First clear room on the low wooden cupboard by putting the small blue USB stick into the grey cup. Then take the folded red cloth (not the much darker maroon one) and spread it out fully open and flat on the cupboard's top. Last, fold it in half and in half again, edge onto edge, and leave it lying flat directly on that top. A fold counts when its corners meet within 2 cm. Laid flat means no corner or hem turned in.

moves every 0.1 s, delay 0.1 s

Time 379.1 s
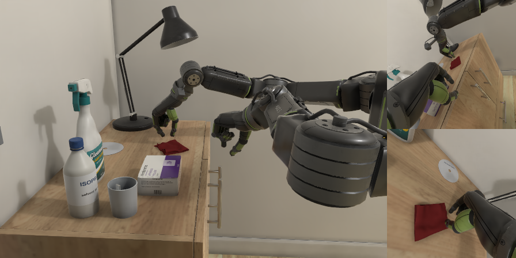C518 R480590511508599513402505520008t515530624i515563625m507543575r490540566l479539560e571559521 L524579449480594528555534424010t515471624i515436626m507456574r490460566l478461560e543541340

R502492500503503513500
R502495499502502508500
hold
hold
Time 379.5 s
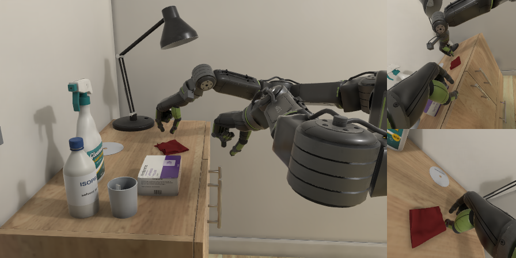C518 R480587512491598517404486524008t515530624i515563625m507543575r490540566l479539560e577561526 L524579449480594528555534424010t515471624i515436626m507456574r490460566l478461560e543541340

R502500491499493498500
R503500483498486496500
R504499480498484496500
R503499479498483496500
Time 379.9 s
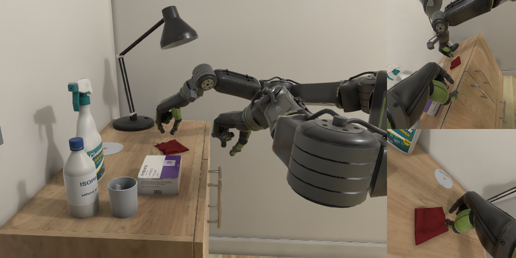C518 R480587508492598515402490514008t515530624i515563625m507543575r490540566l479539560e577561526 L524579449480594528555534424010t515471624i515436626m507456574r490460566l478461560e543541340

R503500479498483495500
R504501481498483495500e496495498
R505503482499483495500e497497498
R505505483499484495500
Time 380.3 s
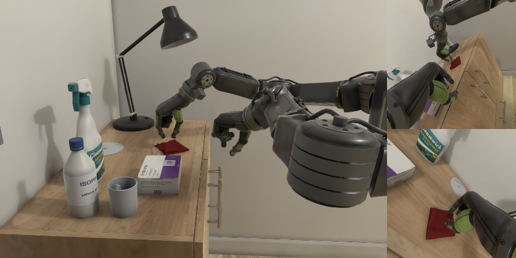C518 R482588499495599511401497489008t515530624i515563625m507543575r490540566l479539560e576560525 L524579449480594528555534424010t515471624i515436626m507456574r490460566l478461560e543541340

R506508484499484494500
R506508488500485495500
R504509493500491497500
R501509497
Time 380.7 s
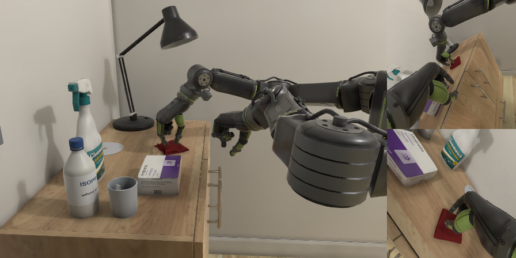C518 R484591493501599510406504465008t515530624i515563625m507543575r490540566l479539560e574561523 L524579449480594528555534424010t515471624i515436626m507456574r490460566l478461560e543541340

R501508499
R501507500
R501505500
R501504499
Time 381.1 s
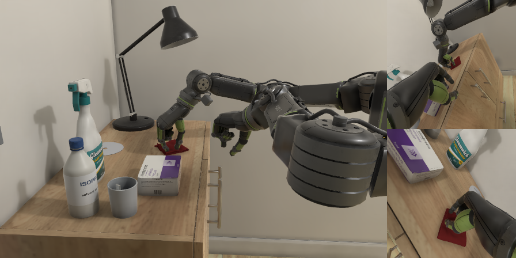C518 R484596493502600510407505463008t515530624i515563625m507543575r490540566l479539560e574563523 L524579449480594528555534424010t515471624i515436626m507456574r490460566l478461560e543541340

R501502499
R501501499t501505499i501495499m500500498r500500499l500500499
Rt501509498i501492498m500500497r500500497l501500497
Rm500500497
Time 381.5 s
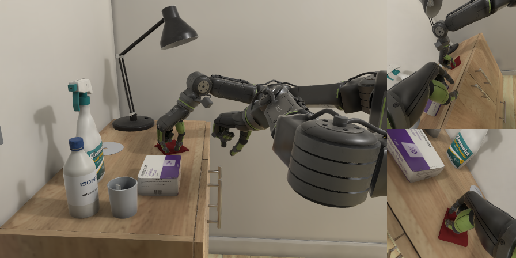C518 R484597492501600510407505463006t515531624i515562625m507544574r490540566l478539559e575563523 L524579449480594528555534424010t515471624i515436626m507456574r490460566l478461560e543541340

Rm500500497r500500497l501501497
Rt500500501i500501500m500500497r500500497l500500498
Rt500497501i500503501m500500497l500500498
Rm500500497r500501498l500501498
